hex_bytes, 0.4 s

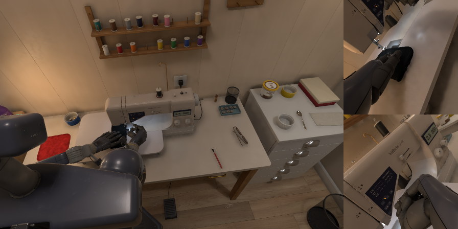R -236 835 619, -47 24 85, 88 0 48, 0, tips 22 45 81, 17 48 124, 6 44 75, -10 40 66, -22 38 59. L -392 955 543, 4 98 18, -51 18 -84, 30, tips 56 -104 75, 27 -145 96, 4 -154 101, -17 -145 98, -40 -123 85. Base. Camera 1749, -3 77 64, 100 4 0

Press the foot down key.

800800800800800800FFF80080080080080080080080080080080080080080080082A7EA7FF8038047E5BA78008008007FA7FC7F480480D804800800800800800800800800800
